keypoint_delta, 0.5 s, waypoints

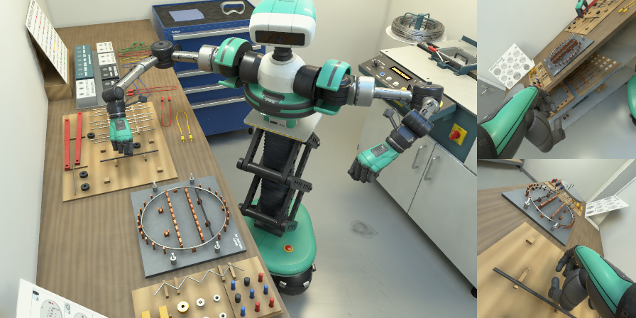R -394 904 1155, -1 100 -1, 35 0 -94, 4, tips 18 33 106, 18 61 108, 7 44 74, -10 40 66, -22 39 60. L 380 771 867, -1 100 -1, 97 1 24, 5, tips 18 -32 106, 18 -61 108, 6 -44 74, -10 -41 66, -22 -39 59. Base. Camera 965, 1 63 78, 100 -1 0

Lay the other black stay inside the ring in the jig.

R481528508528490547524497556t500499500i500499500m500499500r500500500l500500500 L500500500504500501496500499t500501500i500501500m500500500r500500500l500500499 B500500500
